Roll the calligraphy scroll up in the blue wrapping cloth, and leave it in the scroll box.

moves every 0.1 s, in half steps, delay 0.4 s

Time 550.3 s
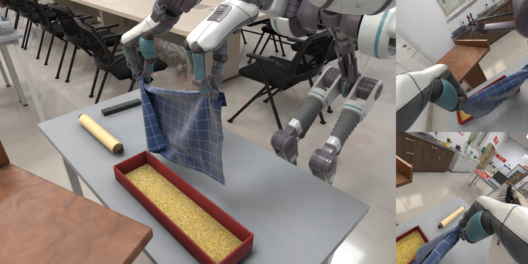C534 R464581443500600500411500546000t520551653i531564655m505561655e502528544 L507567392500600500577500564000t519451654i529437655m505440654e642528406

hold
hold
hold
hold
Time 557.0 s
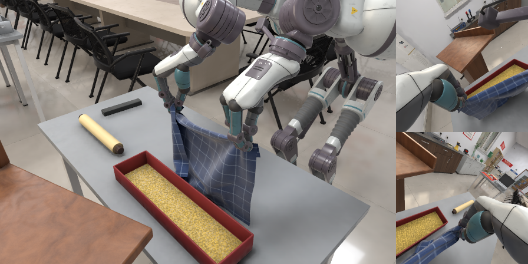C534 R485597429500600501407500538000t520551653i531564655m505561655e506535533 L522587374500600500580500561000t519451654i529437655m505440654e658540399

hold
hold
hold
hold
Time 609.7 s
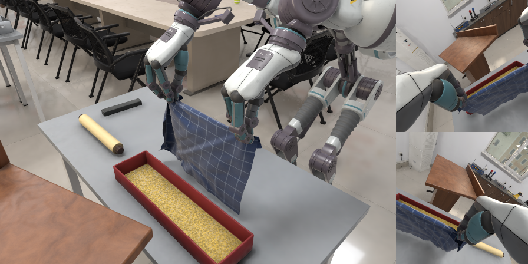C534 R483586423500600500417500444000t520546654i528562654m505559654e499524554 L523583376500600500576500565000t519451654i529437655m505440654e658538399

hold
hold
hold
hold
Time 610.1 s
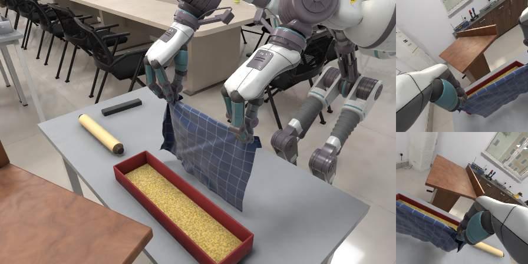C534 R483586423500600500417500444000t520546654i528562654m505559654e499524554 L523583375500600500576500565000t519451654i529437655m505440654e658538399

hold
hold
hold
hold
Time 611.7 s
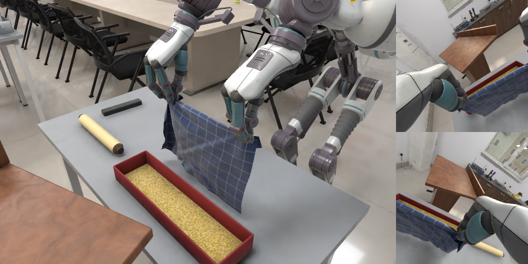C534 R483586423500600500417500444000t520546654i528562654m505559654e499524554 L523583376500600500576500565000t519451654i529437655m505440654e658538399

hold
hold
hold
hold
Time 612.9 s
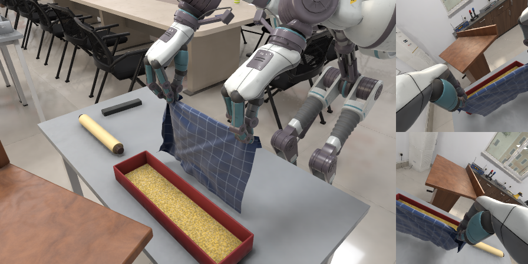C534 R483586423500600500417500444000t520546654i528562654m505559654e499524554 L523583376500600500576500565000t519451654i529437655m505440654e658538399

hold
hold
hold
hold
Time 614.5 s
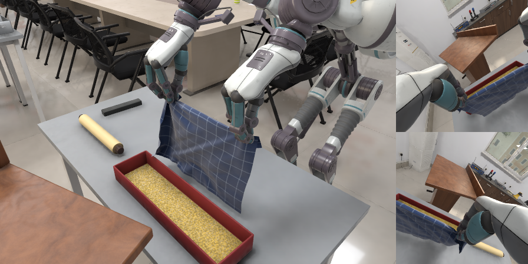C534 R483586423500600500417500444000t520546654i528562654m505559654e499524554 L523583376500600500576500565000t519451654i529437655m505440654e658538399

hold
hold
hold
hold
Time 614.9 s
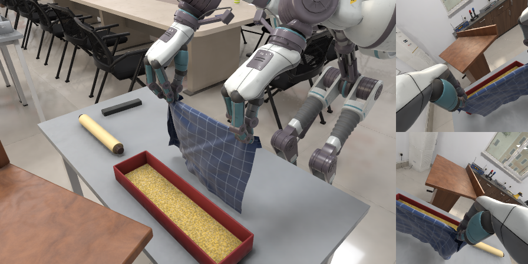C534 R483586423500600500417500444000t520546654i528562654m505559654e499524554 L523583376500600500576500565000t519451654i529437655m505440654e658538399

hold
hold
hold
hold
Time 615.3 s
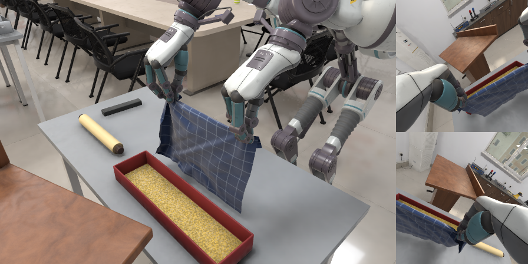C534 R483586423500600500417500444000t520546654i528562654m505559654e499524554 L523583376500600500576500565000t519451654i529437655m505440654e658538399

hold
hold
hold
R500502500 L500502500
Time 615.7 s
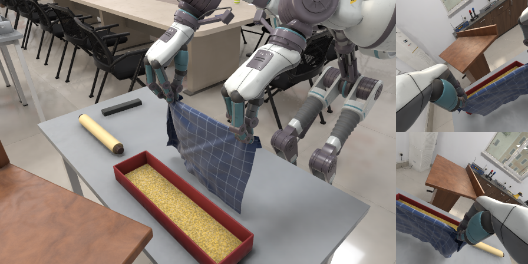C534 R483586423500600500417500444000t520546654i528562654m505559654e499524554 L523583376500600500576500565000t519451654i529437655m505440654e658538399

R505510504 L505508504
R510520507 L510514507
R513526510e498500506 L513520510
R516526512 L516522512
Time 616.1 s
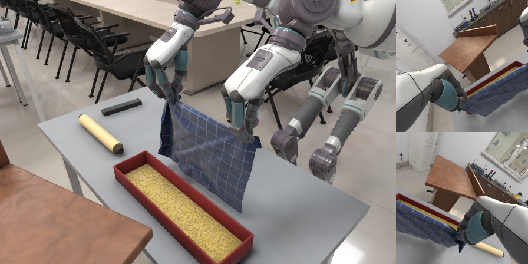C534 R483586423500600500417500444000t520546654i528562654m505559654e499524554 L523583376500600500576500565000t519451654i529437655m505440654e658539399

R519524515 L519524515
R522526517500498500500 L519524517
R524526521 L524524521
R525526524501498498500 L527524523
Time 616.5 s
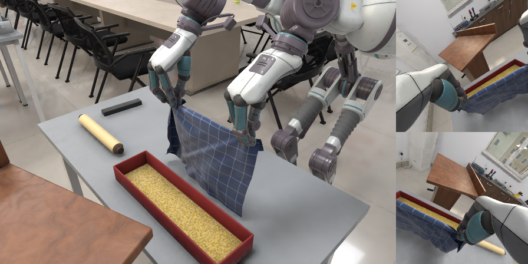C534 R485591425500600500417500444000t520546654i528562654m505559654e498525555 L525587378500600500576500565000t519451654i529437655m505440654e661540398

R527526523e495500516 L529524525
R530528523500498500500e496498515 L531530526
R530530523500498500500 L531534526
R528532526501498498500 L531534526
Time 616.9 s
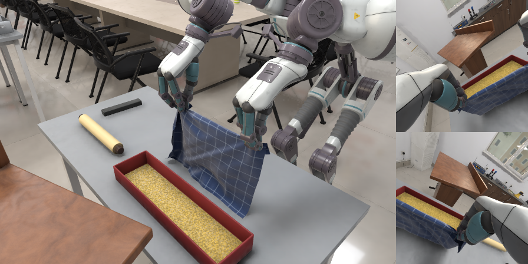C534 R490596429500600500418500443000t520546654i528562654m505559654e497526559 L530592382500600500576500565000t519451654i529437655m505440654e667541398

R528536529501498498500 L529536527e528520496
R528538529500496500500 L529538527
R529538527e495506514 L532540524
R531536526501498498500e496504509 L532538524
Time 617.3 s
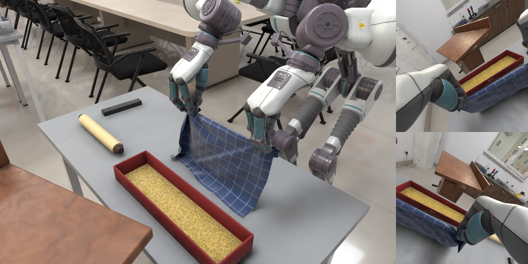C534 R497603434500600500419500442000t520546654i528562654m505559654e495527562 L537599388500600500576500565000t519451654i529437655m505440654e673544397

R532536527503496500500e494508508 L532538524
R531536526e493510510 L528538526
R528540526500498500500e493512510 L529542527
R526538525501496498500e493512510 L529540527
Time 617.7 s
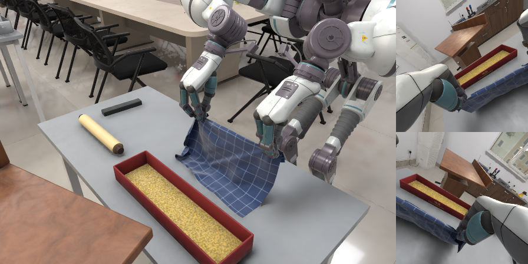C534 R502610440500600500420500440000t520546654i528562654m505559654e494528565 L542607393500600500576501565000t519451654i529437655m505440654e678547397

R526536525501496498500e493514510 L528538526
R526536525500496500500e494514508 L526540525501500498500
R526536525500496500500e494514508 L525540524
R526534522500496500500e495512506 L526536522
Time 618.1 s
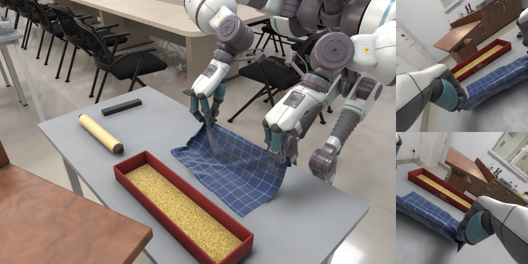C534 R509618445500600500421500438000t520546654i528562654m505559654e492530567 L549615399500600500576501565000t519451654i529437655m505440654e683550397

R523532523501496498500 L526534522
R521530521501496498500 L525532524
R523526520500496500500 L521528521
R523526520500496500500 L521528519
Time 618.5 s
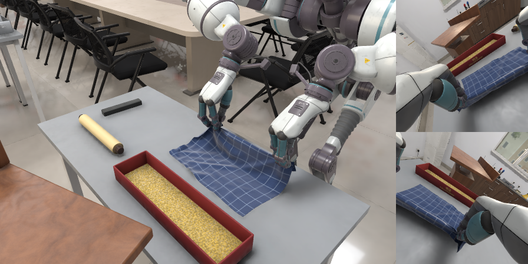C534 R514625451500600500423500436000t520546654i528562654m505559654e491533569 L554623404500600500576500564000t519451654i529437655m505440654e687554397

R519522517500496500500 L519526517
R516520515e499502502 L516522515
R515520514501496498500e500502500 L515520514
R512516511 L514516511
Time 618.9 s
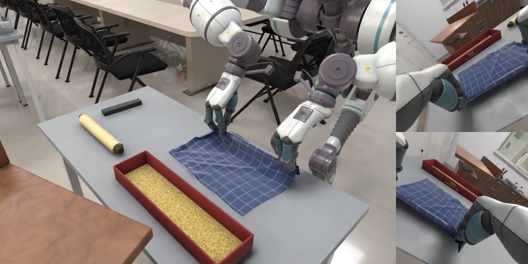C534 R519632455500600500425500433000t520546654i528562654m505559654e490536570 L560630409500600500576500564000t519451654i529437655m505440654e691557397

R507510508 L508510506
R503504502
hold
L500500500
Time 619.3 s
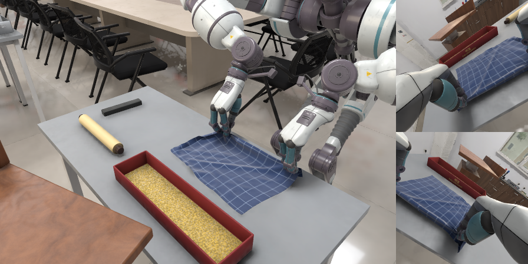C534 R523636459500600501427501432000t520546654i528562654m505559654e489538570 L563635412500600500576500565000t519451654i529437655m505440654e693559397

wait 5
R500500500499500502500
hold
hold
hold
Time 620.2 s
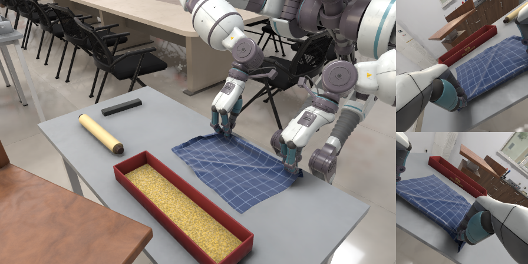C534 R523637459500600501427501431000t520546654i528562654m505559654e489539571 L564636413500600500576500564000t519451654i529437655m505440654e694559397

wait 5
R499502502500498500500 L502502504
R498504503 L502504507
R495506504500498500500 L503504510500498500500
R495506504500496500500 L502504511
R494506505500496500500 L502506514500498500500
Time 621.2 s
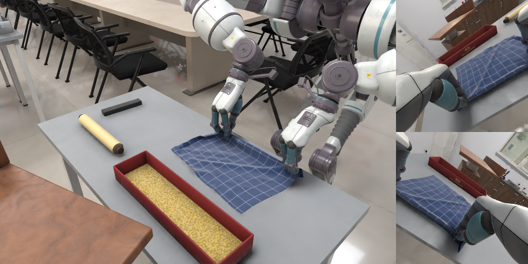C534 R523637459500600500427500431000t520546654i528562654m505559654e489539571 L564636413500600500576500564000t519451654i529437655m505440654e694559397

R494506505500496500500 L503508515500498500500
R494508505500496500500 L503508515500496500500
R494508505500496500500 L503506515500496500500
R492508507500496500500 L502506514500496500500
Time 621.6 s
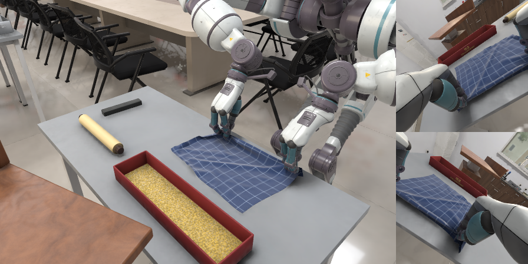C534 R523638460500600500429500430000t520546654i528562654m505559654e488540572 L564636415500600500576500565000t519451654i529437655m505440654e693560397

R494508508500496500500 L500506513
R495508506499496502500 L502508514500498500500
R494508505 L503506512500496500500
R495506504499498502500 L503506510
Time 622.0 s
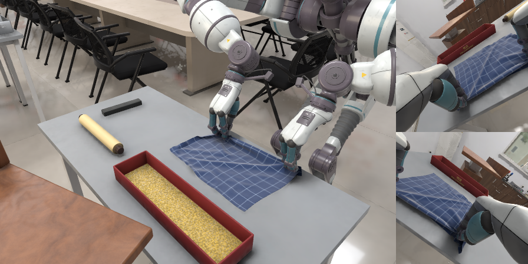C534 R521640461500600500431500428000t520546654i528562654m505559654e488541574 L565638418500600500574500567000t519451654i529437655m505440654e692560397

R496506502 L501504506500498500500
L500502503
hold
hold
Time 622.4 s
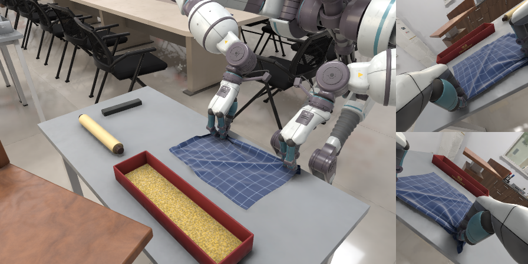C534 R520641462499600500433499426000t520546654i528562654m505559654e487542576 L565639421500600500573500569000t519451654i529437655m505440654e691560396

hold
R501506506
R504508508t504523491i501489495m501499497
R507508510t502501497i502509501m500512500e498498506
R509506512500498500500t501487499i501520500m500527503e500496503
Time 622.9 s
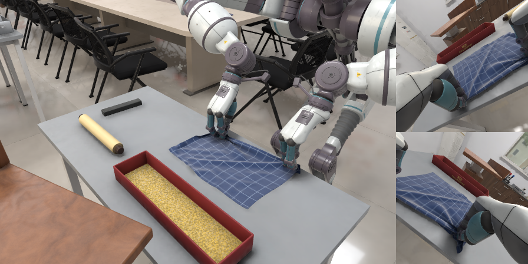C534 R520641462499600499433499426000t520546654i528562654m505559654e487543577 L566640422500600500572500569000t519451654i529437655m505440654e690560396

R510504510t501480500i500519500m500522501 Le500504500
R507502508t500483501i500520499m501514500
R505500506t500493500i500509499
R503492502t500495501i500506500
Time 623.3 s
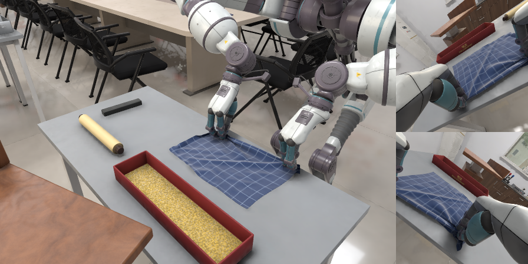C534 R521642464499600499434498425006t521546652i530570655m505573655e487542578 L566640422500600500572500569000t519451654i529437655m505440654e690560396

R500482500t500497501i500499501e503482502
R496474499t500499501e505478506 Le497502498
R496480499t500501500i500498500
hold
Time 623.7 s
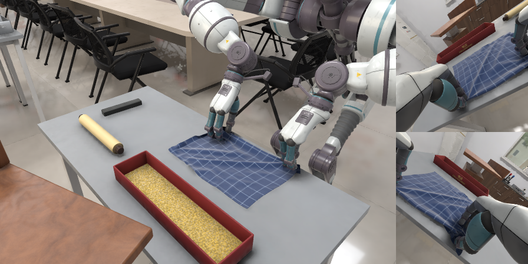C534 R522642465499600499434498425037t521530653i530588654m506586655e486543579 L565640422500600500572500569000t519451654i529437655m505440654e690561396

hold
hold
R490486500500502500500t500499500i500502500m500501500
R480474500t500495500i500505500m500505500
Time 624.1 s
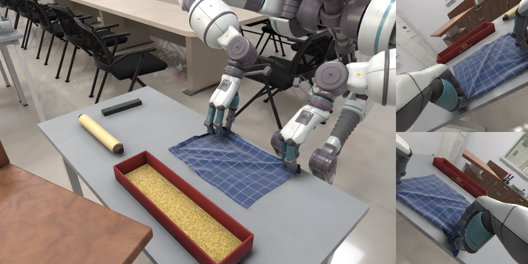C534 R521637465499600499434498425037t521529654i530587655m506587655e487539580 L566640422500600500572500569000t519451654i529437655m505440654e690561396

R473466499501502498500t500492500i500508500m500508500
R470464497501504498500t500490500i500510500m500510500e505476516
R465462496501504498500t500489500i500510500m500511500e506474515
R464466498i500507500
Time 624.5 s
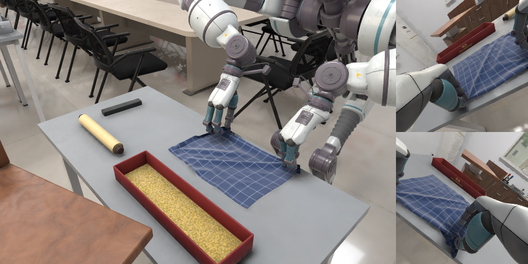C534 R520636465499600499433498426038t521529653i530588655m506587655e487539580 L565640422500600500572500569000t519451654i529437655m505440654e690561396

R456474499500502500500
R449484501500504500500
R443488499500504500500
R438490498500504500500e491530526
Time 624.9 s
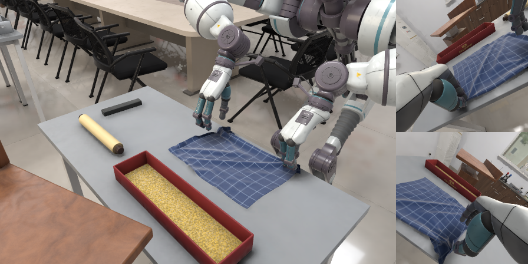C534 R512627464500600500432500427065t521515653i530601655m506601655e488534585 L565640422500600500572500569000t519451654i529437655m505440654e690560396

R434490500e489534527
R430492502500504500500e495518524
R426488501e499504517
R423492502500504500500e499506514
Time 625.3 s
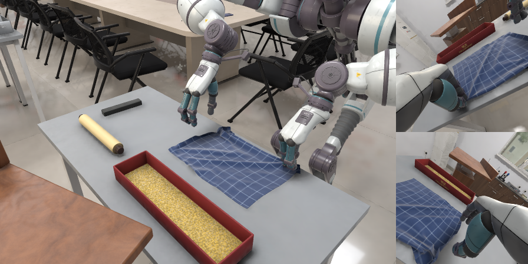C534 R500624464500600500430500429067t521514653i530602655m506602655e487536590 L565640422500600500572500569000t519451654i529437655m505440654e690561396

R419490501e499504512
R419494504499502502500
R416496504499504502500
R415500506
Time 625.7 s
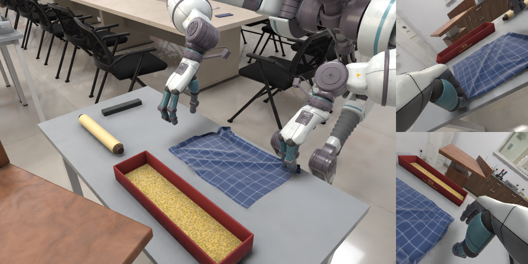C534 R486622465500600501428501430067t521514653i530602655m506602655e486539594 L565640422500600500572500569000t519451654i529437655m505440654e690561396

R414496505e499506504
R415496506500504500500e500502500
R418496505e498506496 L500500500
R420494502499502502500e498508493
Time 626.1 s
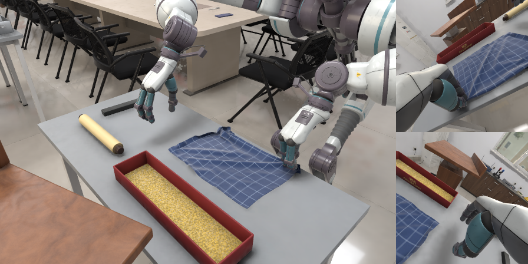C534 R466621465500600500426501432068t521514653i530602655m506602655e485542597 L565640422500600500572500569000t519451654i529437655m505440654e690561396

R422500503499502502500
R421504505
R419506504499502502500
R421512505e496516482
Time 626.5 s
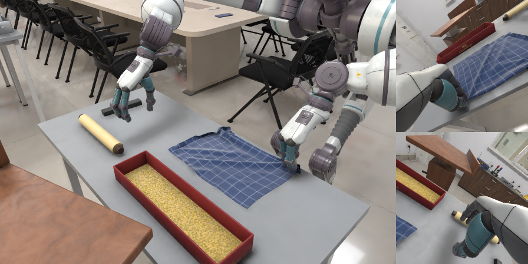C534 R448620466501600500425501434068t521514653i530602655m506602655e485543596 L565640422500600500572500569000t519451654i529437655m505440654e690561396

R428516506500502503500e497514480 Le500502500
R435514503e497516480
R450522502499502502500e496520482
R460518500499502502500
